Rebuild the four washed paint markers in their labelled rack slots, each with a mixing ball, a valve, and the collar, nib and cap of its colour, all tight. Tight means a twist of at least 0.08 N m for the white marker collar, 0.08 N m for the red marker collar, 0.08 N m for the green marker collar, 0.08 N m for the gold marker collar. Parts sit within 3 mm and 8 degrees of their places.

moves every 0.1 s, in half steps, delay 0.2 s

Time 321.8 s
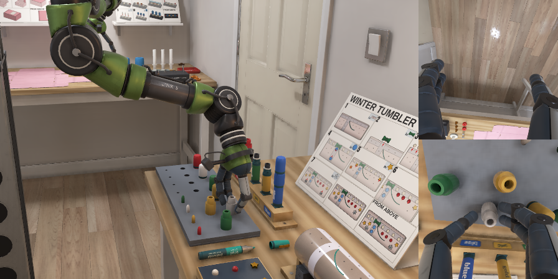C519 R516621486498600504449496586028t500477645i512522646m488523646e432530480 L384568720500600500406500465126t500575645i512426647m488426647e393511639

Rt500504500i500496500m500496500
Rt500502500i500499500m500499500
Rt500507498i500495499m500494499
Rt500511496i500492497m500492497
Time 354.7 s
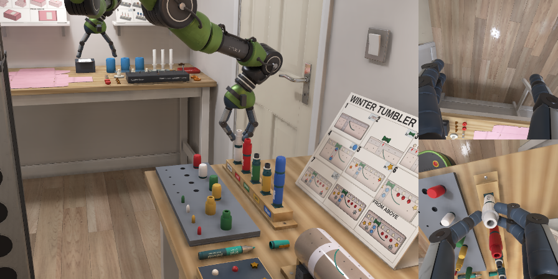C519 R524602554500600500599500516015t500484644i512517646m488516646e476510513 L384568720500600500406500465126t500575645i512426647m488426647e393511639

R499498497500546500500t500513495i500486495
R498498499500546500500
R498498499500546500500
R498498499502548501500
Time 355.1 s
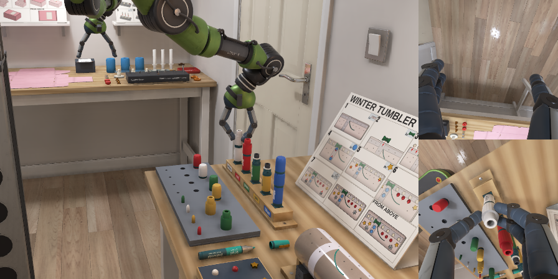C519 R524602554500600499599500488015t500484644i512517646m488516646e474513509 L384568720500600500406500465126t500575645i512426647m488426647e393511639

R499498497503548499500
R499498497501548498500
R499498497500546500500
R499498497500546500500
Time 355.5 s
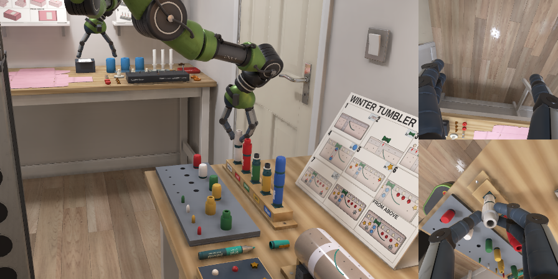C519 R524602555499600500592500460015t500484644i512517646m488516646e471516505 L384568720500600500406500465126t500575645i512426647m488426647e393511639

R499498497502548501500
R498498499501548498500
R499498497501548498500
R501498498501546498500
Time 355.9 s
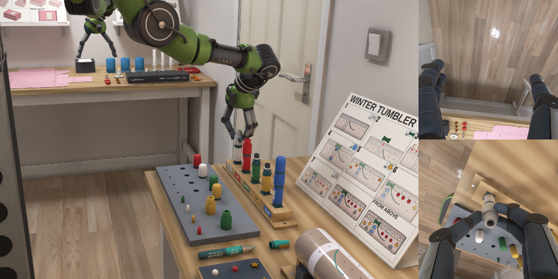C519 R524602555499600499577500436015t500484644i512517646m488516646e467519502 L384568720500600500406500465126t500575645i512426647m488426647e393511639

R501500498500546500500
R501500498500548500500
R499500497500548500500
R499498497501548498500
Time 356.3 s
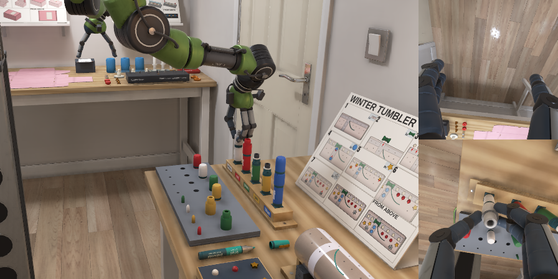C519 R524602555500600500556500417015t500484644i512517646m488516646e462522499 L384568720500600500406500465126t500575645i512426647m488426647e393511639

R499498497501546498500
R499498497501546498500
R499500497501546498500
R499500497501548498500
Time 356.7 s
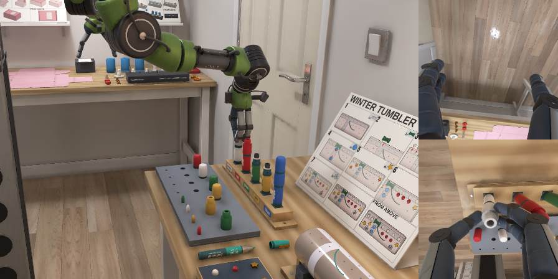C519 R524602555499600499530500405015t500484644i512517646m488516646e457524496 L384568720500600500406500465126t500575645i512426647m488426647e393511639

R497500497500548500500
R499498497500548500500
R499498497500546500500
R501498498501546498500
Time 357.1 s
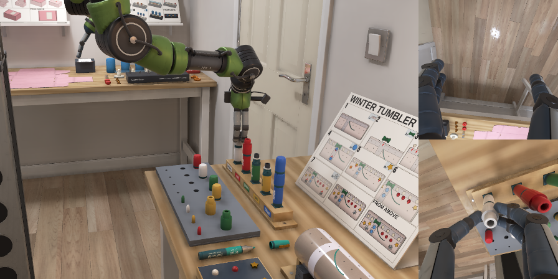C519 R524602555500600500502500400015t500484644i512517646m488516646e452526494 L384568720500600500406500465126t500575645i512426647m488426647e393511639

R501498498501546498500
R499498497501548498500
R499498497501548498500
R499498497500548500500
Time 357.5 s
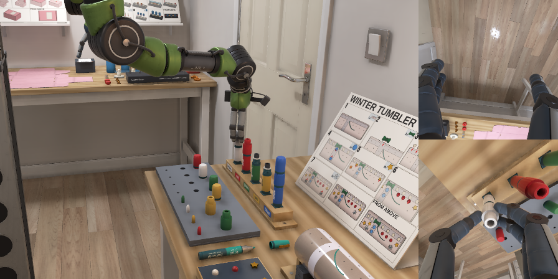C519 R524602555500600500474500403015t500484644i512517646m488516646e449527492 L384568720500600500406500465126t500575645i512426647m488426647e393511639

R499498497500546500500
R502498496500546500500
R499500497501540498500
R499500497501530498500
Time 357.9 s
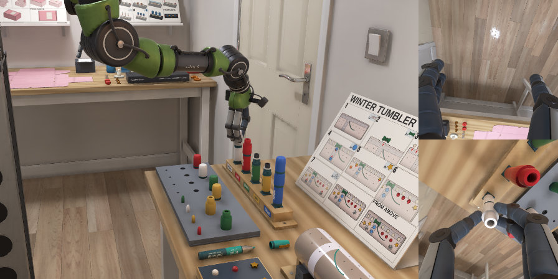C519 R524602555499600500448500415015t500484644i512517646m488516646e446528492 L384568720500600500406500465126t500575645i512426647m488426647e393511639

R499500497500518500500
hold
hold
hold
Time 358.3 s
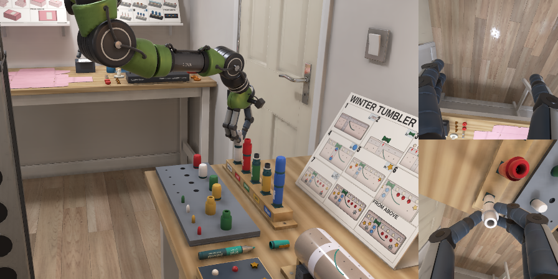C519 R524602555500600500432500427015t500484644i512517646m488516646e444528491 L384568720500600500406500465126t500575645i512426647m488426647e393511639

hold
Rt500507498i500493498m500494498
Rt500501500i500499500m500499500
Rt500498500i500501500m500502500
Rt500497500i500503500m500503500
Rt500497500i500504500m500504500
Rt500492500i500508500m500508500
Rt500491500i500508500m500509500
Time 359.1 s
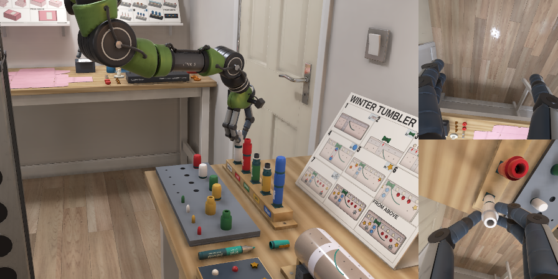C519 R524602555500600500431500428019t500482645i512518646m488517646e445528492 L384568720500600500406500465126t500575645i512426647m488426647e393511639

Rt500493500i500506500m500506500
hold
Rm500501501
R497498497
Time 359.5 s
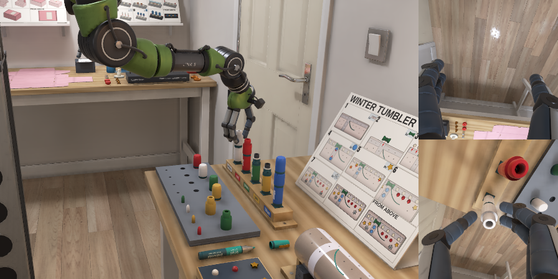C519 R524602555500600500431500428035t500473645i512526646m488526646e445528492 L384568720500600500406500465126t500575645i512426647m488426647e393511639

R496498494
R496498494500492500500
R498500495500476500500
R500500496500454500500
R499498497500432500500
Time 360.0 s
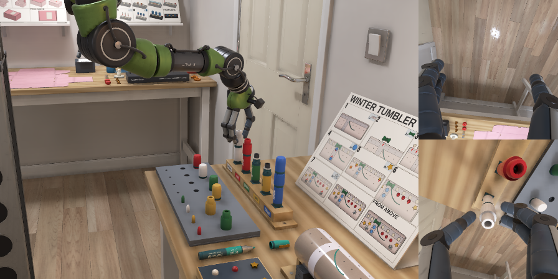C519 R524602555500600500432500427037t500472645i512527646m488527647e444528491 L384568720500600500406500465126t500575645i512426647m488426647e393511639

R499498497500416500500
R500498500502408501500
R503498499503406499500
R501498498502406501500
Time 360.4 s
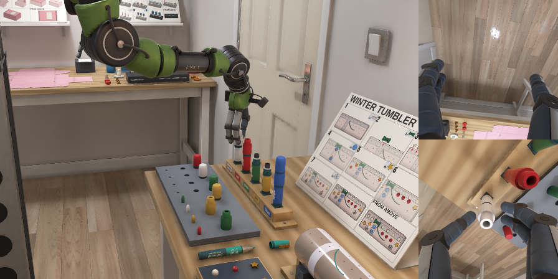C519 R524602554500600499461499408037t500472645i512527646m488527647e447528492 L384568720500600500406500465126t500575645i512426647m488426647e393511639

R501498498502406501500
R500498500502406501500
R498498499502406501500
R499498497500406500500
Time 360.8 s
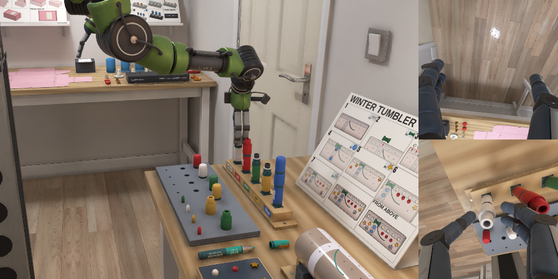C519 R524602554500600500516500401037t500472645i512527646m488527647e454525495 L384568720500600500406500465126t500575645i512426647m488426647e393511639

R499498497500406500500
R499498497499406502500
R499498497499406502500
R499498497499406502500
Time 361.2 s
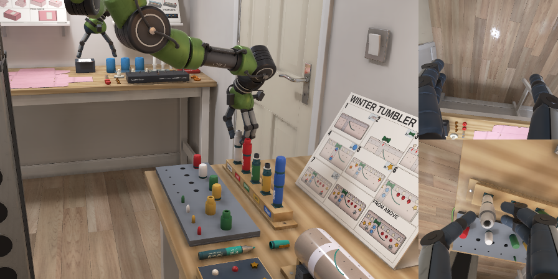C519 R524602554501600500567500426037t500472645i512527646m488527647e464521500 L384568720500600500406500465126t500575645i512426647m488426647e393511639

R499498497500406500500
R498496499500406500500
R498496499500406500500
R498496499499406502500
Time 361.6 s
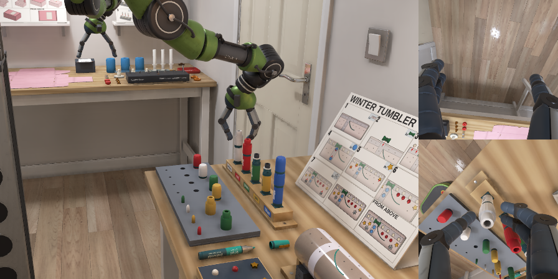C519 R524602554500600500596500473037t500472645i512527646m488527647e473514507 L384568720500600500406500465126t500575645i512426647m488426647e393511639

R497498497499404502500
R497496497500406500500
R497496497498406499500
R497496497498406499500
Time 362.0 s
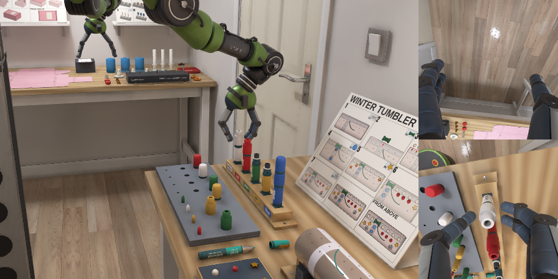C519 R525602554500600500596500530037t500472645i512527646m488527647e478507515 L384568720500600500406500465126t500575645i512426647m488426647e393511639

R496496498498406499500
R497498497500406500500
R497498497500406500500
R497498497500406500500
